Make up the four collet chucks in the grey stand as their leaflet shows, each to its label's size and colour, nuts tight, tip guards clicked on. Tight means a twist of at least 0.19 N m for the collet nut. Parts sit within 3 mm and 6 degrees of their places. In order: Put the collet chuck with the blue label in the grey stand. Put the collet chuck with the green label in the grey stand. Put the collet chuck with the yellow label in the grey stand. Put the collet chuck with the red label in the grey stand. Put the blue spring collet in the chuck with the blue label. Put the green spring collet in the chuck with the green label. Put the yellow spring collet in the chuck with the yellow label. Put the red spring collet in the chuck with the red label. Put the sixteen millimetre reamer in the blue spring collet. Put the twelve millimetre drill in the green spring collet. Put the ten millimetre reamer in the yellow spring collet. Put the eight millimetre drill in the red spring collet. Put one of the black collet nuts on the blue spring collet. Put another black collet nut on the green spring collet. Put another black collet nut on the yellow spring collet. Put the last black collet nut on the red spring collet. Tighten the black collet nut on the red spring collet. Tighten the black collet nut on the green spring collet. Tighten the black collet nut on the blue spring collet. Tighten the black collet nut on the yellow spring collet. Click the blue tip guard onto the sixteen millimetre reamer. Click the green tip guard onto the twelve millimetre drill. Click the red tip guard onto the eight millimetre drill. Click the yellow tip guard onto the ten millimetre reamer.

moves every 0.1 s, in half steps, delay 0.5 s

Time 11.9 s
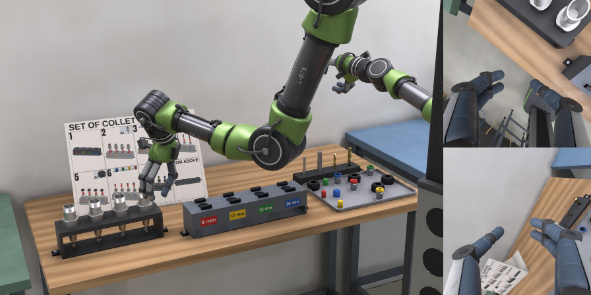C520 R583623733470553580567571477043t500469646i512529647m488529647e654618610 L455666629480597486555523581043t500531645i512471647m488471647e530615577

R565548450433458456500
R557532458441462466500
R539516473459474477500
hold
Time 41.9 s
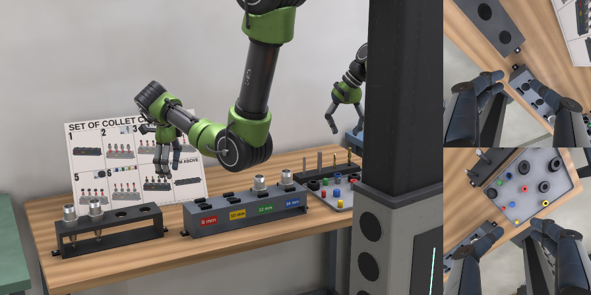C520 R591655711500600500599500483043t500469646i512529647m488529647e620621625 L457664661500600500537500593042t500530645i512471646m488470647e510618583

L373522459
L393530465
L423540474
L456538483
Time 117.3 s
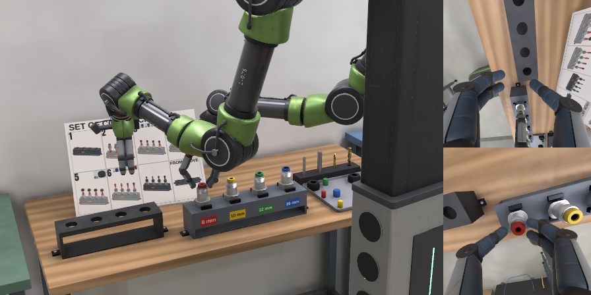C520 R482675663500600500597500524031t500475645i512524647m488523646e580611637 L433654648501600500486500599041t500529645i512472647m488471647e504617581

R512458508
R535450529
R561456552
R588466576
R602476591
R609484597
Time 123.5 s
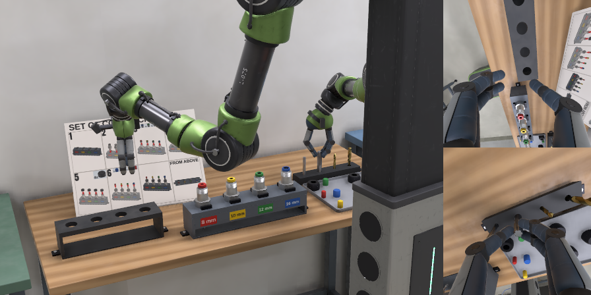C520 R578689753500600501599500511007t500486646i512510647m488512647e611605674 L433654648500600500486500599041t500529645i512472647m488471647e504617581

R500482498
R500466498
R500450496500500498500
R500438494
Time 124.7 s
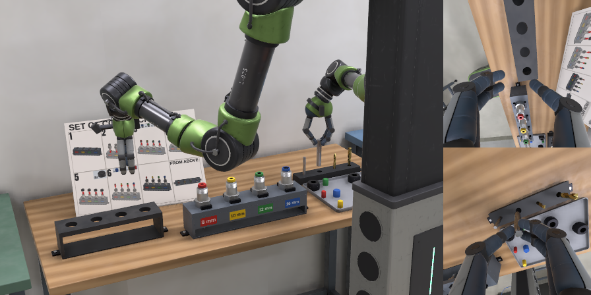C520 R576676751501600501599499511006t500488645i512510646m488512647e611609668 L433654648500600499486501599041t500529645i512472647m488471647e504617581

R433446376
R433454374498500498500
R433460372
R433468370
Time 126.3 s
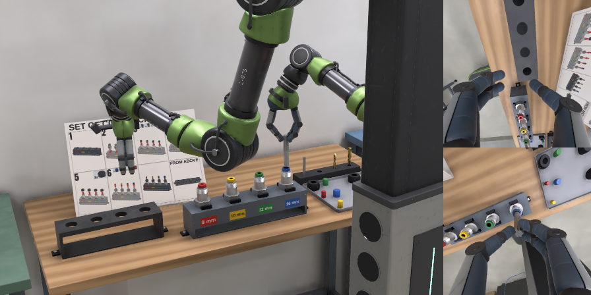C520 R543652689505600501599495511006t500488645i512510646m488511647e614621630 L433654648501600500486501599041t500529645i512472647m488471647e503617581

R502502500
R502504502498502502500
R504504502
R504506500
R504508498500500502500
R504510498
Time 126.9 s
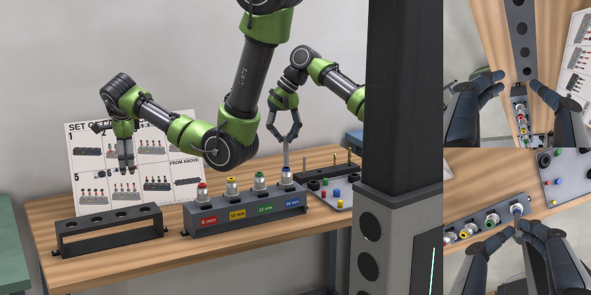C520 R543652689504600501599496511006t500488645i512510646m488511647e614621630 L433654648501600500486500599041t500529645i512472647m488471647e503617581

R504510498
R502512500
R502512500
R502512500
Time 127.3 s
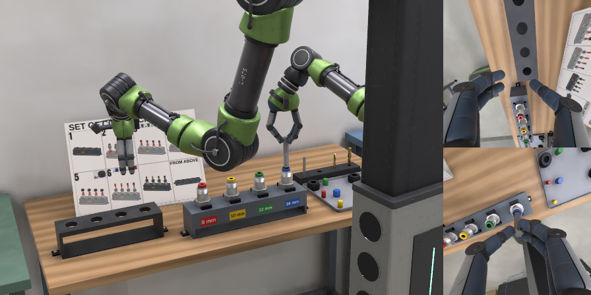C520 R543653690504600500599497510006t500488645i512510646m488511647e614621629 L433654648501600500486501599041t500529645i512472647m488471647e503617581

R502512498
R502512498
R502512498
R502512498
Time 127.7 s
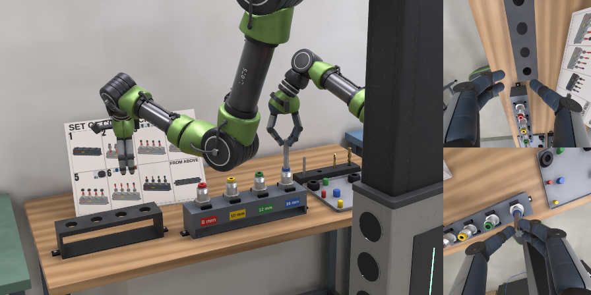C520 R543655690503600500599497510006t500488645i512510646m488511647e615621629 L433654648501600500486500599041t500529645i512472647m488471647e503617581

R502512498
R502512498
R502512500
R502512500
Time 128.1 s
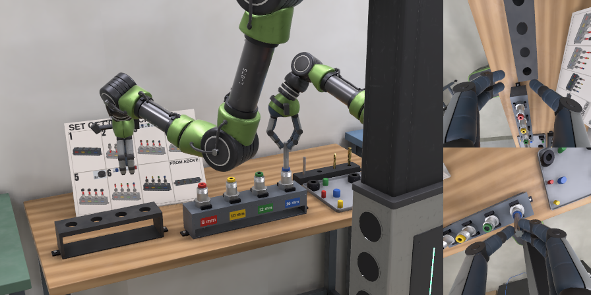C520 R543658690503600500599497510006t500488645i512510646m488511647e615621628 L433654648501600500486501599041t500529645i512472647m488471647e503617581

R502512500
R502510498
hold
hold
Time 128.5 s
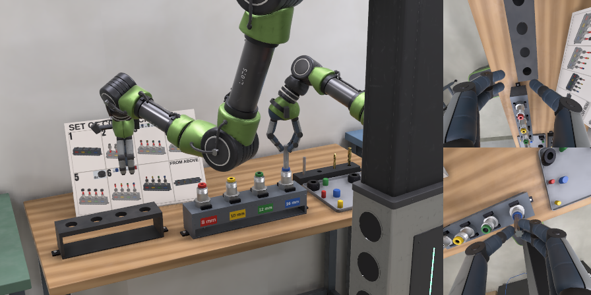C520 R543660689503600500599497510006t500488645i512510646m488511647e616621628 L433654648501600500486500599041t500529645i512472647m488471647e503617581

hold
Rt500504498i500497499m500496498
Rt500501500i500499500m500499500
Rt500499500i500501500m500501500
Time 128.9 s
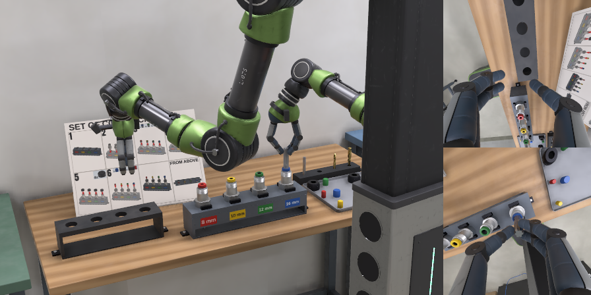C520 R543662690503600500599497510006t500488645i512510646m488511647e616621628 L433654648501600500486500599041t500529645i512472647m488471647e503617581

Rt500498500i500502500m500502500
Rt500497500i500503500m500503500
Rt500496500i500505500m500504500
Rt500494500i500508500m500507500
Rt500495500m500505500
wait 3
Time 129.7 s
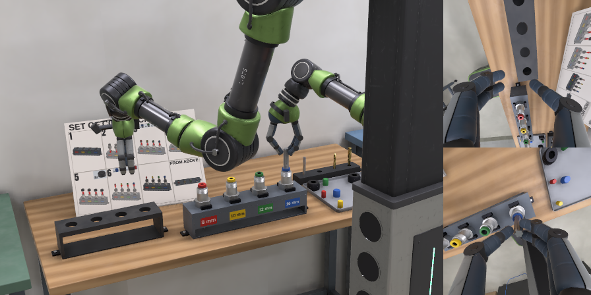C520 R543662690503600500599497510011t500485645i512513647m488514647e616621628 L433654648501600500486500599041t500529645i512472647m488471647e503617581

hold
R502492500
R502472500500502500500
R506450502500504500500
R518442518500508502500
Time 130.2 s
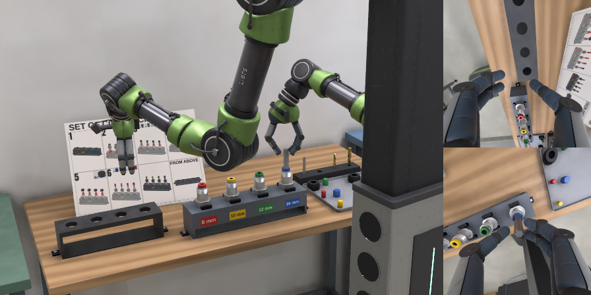C520 R543662690503600500599497510023t500479645i512520647m488520647e616621628 L433654648501600500486500599041t500529645i512472647m488471647e503617581

R537448539500514502500
R562464566500516502500
R580480590500518500500
R591494604500518500500
R595504610500518500500
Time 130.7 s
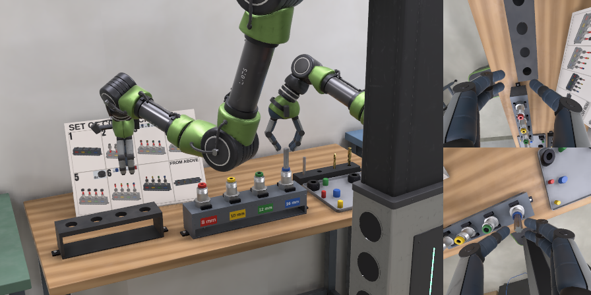C520 R544657690503600500600497509023t500479645i512520647m488520647e615621628 L433654648501600500486500599041t500529645i512472647m488471647e503617581

R597512609500518500500
R597518609502518500500
R597522607502518500500
R595526608502518500500
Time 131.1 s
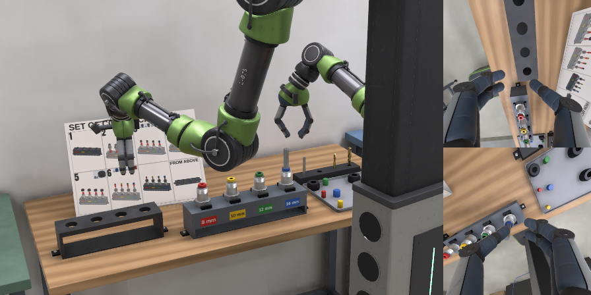C520 R553652701502600500600498500023t500479645i512520647m488520647e615621631 L433654648501600500486500599041t500529645i512472647m488471647e503617581

R595530606502520500500
R595534606502520500500
R593538606502520500500
R593542606502518500500
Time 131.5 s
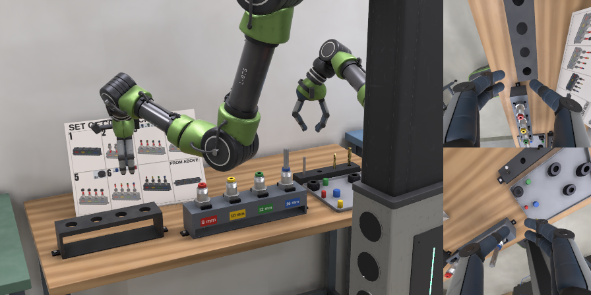C520 R568654719501600499600499490023t500479645i512520647m488520647e614620638 L433654648501600500486500599041t500529645i512472647m488471647e503617581

R589550604502518500500
R587558598502518500500
R580572590502520500500
R572582578502522500500
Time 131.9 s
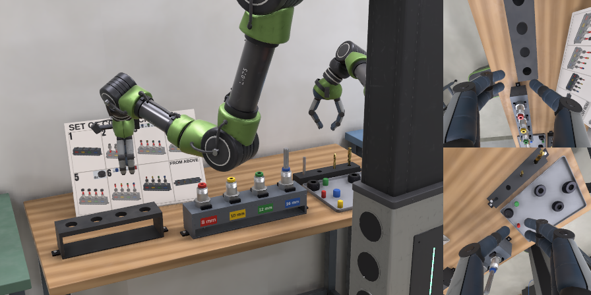C520 R583659737500600499598499479023t500479645i512520647m488520647e615618648 L433654648501600500486500599041t500529645i512472647m488471647e504617581

R552586557502518500500
R531580533502512500500
R512556514
hold
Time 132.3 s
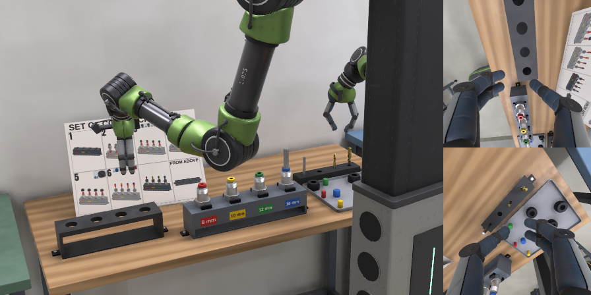C520 R597668754500600499595500469023t500479645i512520647m488520647e618613661 L433654648501600500486500599041t500529645i512472647m488471647e504617581

hold
hold
hold
hold
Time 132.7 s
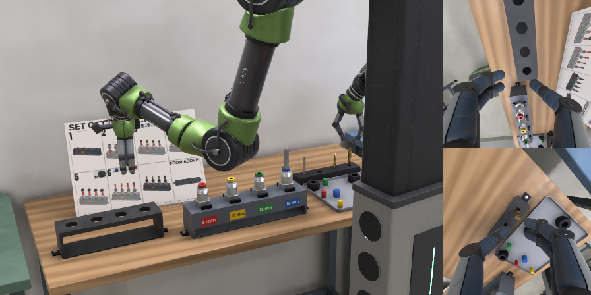C520 R605682763499600499592500461023t500479645i512520647m488520647e621608671 L433654648500600500486501599041t500529645i512472647m488471647e504617581

R500514496t500501500i500498500m500498500
R498528496t500505499i500496499m500496499
R498540496t500501500i500499500m500499500
R500538496t500504499i500497499m500496499
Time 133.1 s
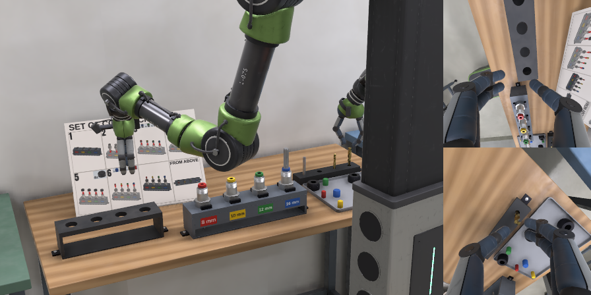C520 R605684764500600500592500460023t500479645i512520647m488520647e621607673 L433654648500600500486500599041t500529645i512472647m488471647e504617581

R500526496t500501500i500499500m500499500
Rt500504499i500497499m500497499
Rt500498500i500501500m500501500
Rt500499501i500500501
Rm500501501
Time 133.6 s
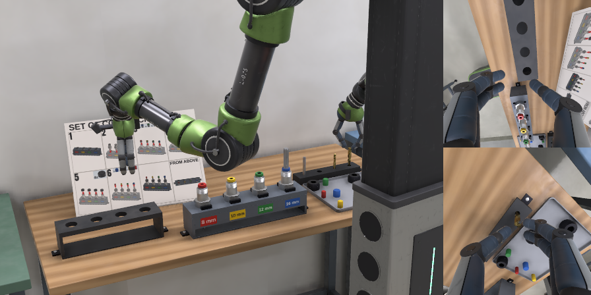C520 R605687763500600500592500460018t500482645i512518646m488517646e621606674 L433654648500600500486501599041t500529645i512472647m488471647e504617581

hold
Rt500505500i500495500m500496500
Ri500494500m500495500
R502498498t500505500i500494500m500495500
Rt500505500i500494500m500495500
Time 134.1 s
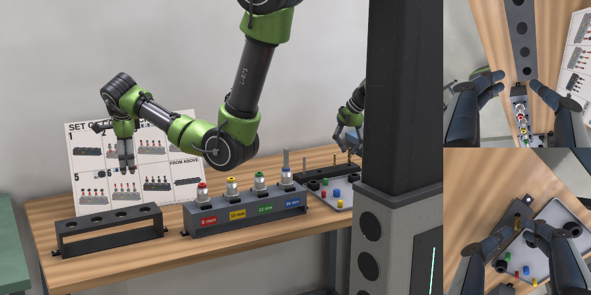C520 R605691763500600500592500460017t500482646i512517647m488517647e621605675 L433654648500600500486501599041t500529645i512472647m488471647e504617581

Rt500503500i500497500m500495500
Rt500499500i500499499m500495500
Rm500495500
Rt500504498i500495498m500499499
Rt500508497i500494498m500498498
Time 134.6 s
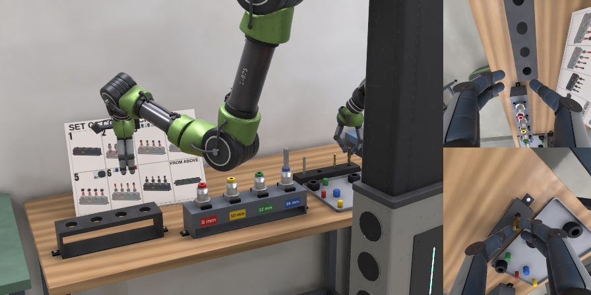C520 R605691763500600500592500460008t500487646i512512647m488512647e621605675 L433654648500600500486501599041t500529645i512472647m488471647e504617581

R500498498t500509497i500493498m500498498
Ri500492498
hold
Rt500505498i500491497
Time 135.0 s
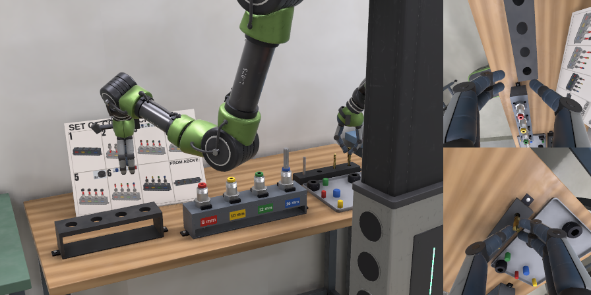C520 R605691763500600500592500460005t500487646i512512647m488507647e621605675 L433654648500600500486501599041t500529645i512472647m488471647e504617581

hold
R500490498500500498500
R500476498500498498500
R500460498500496498500
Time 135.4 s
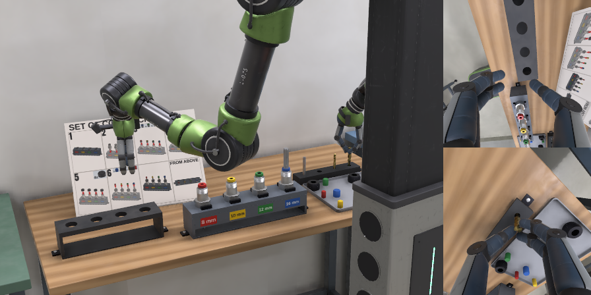C520 R605691763500600500592500460001t500490645i512512648m488505645e621605675 L433654648500600500486501599041t500529645i512472647m488471647e504617581

R500448496502494498500
R492434488502494498500
R481418476500494498500
R463408459500494498500
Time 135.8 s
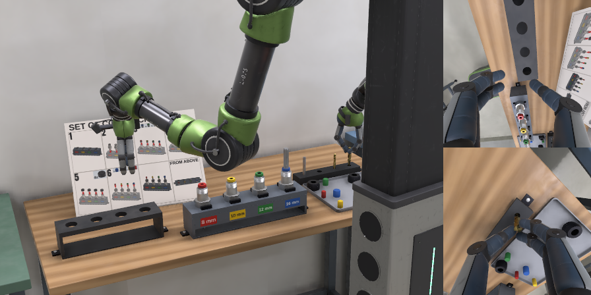C520 R605691763500600500592500460001t500490645i512512648m488505645e621605675 L433654648500600500486501599041t500529645i512472647m488471647e504617581

R442406439500494498500
R424416422500494498500
R414426410500494498500
R409436404500494498500
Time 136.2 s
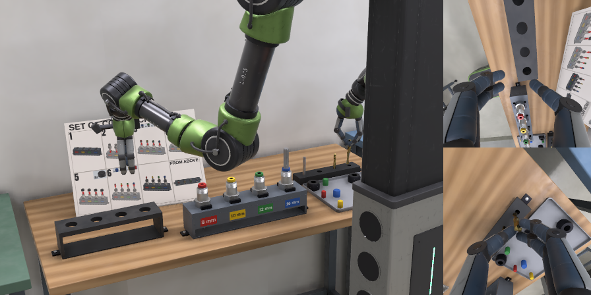C520 R604682763501600501593499463001t500490645i512512648m488505645e621607672 L433654648500600500486501599041t500529645i512472647m488471647e504617581

R407444402500492498500
R405450400498490498500
R403456400498488498500
R403460398498488498500
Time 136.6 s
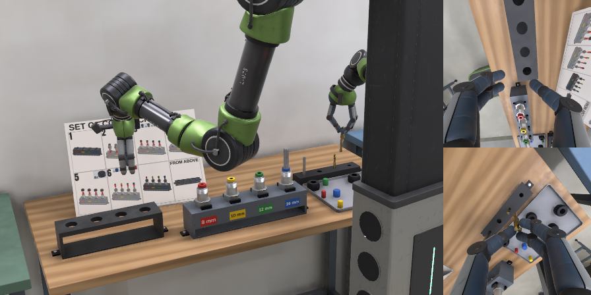C520 R595668753503600501594498466001t500490645i512512648m488505645e618613662 L433654648500600499486501599041t500529645i512472647m488471647e504617581

R401464399500490498500
R401466397
R401468397500494500500i500490496
R401472397500492500500
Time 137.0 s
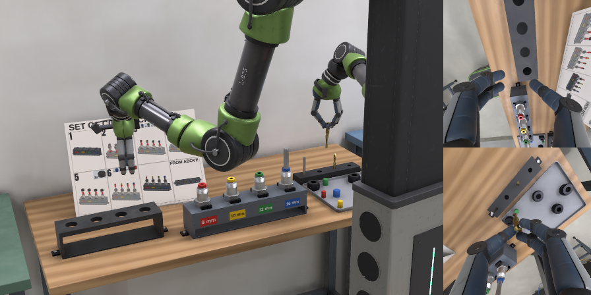C520 R580659738504600502595497471001t500490645i512512648m488505645e615617650 L433654648501600500486501599041t500529645i512472647m488471647e504617581

R401474397500490500500
R401478397500488498500
R401480397500488498500
R399484397500488500500
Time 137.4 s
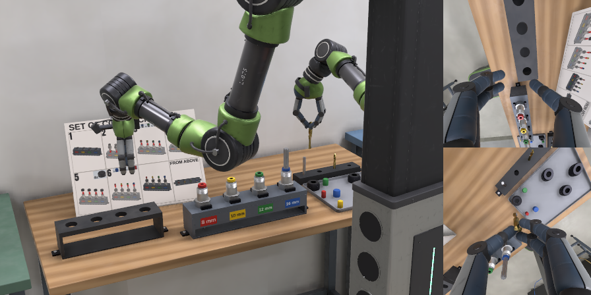C520 R564653722506600502597495476001t500490645i512512648m488505645e613619641 L433654648501600499486501599041t500529645i512472647m488471647e504617581

R399490395500488500500
R403498398500488500500
R409506404500488500500
R428520422498490502500
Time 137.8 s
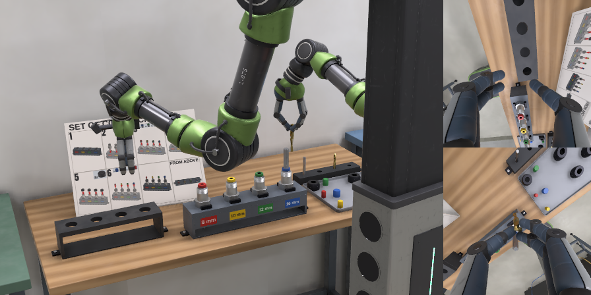C520 R548649705507600503598494481001t500490645i512512648m488505645e611620635 L433654648501600500486501599041t500529645i512472647m488471647e503617581

R449532445498492502500
R473536469498494502500
hold
R500512494
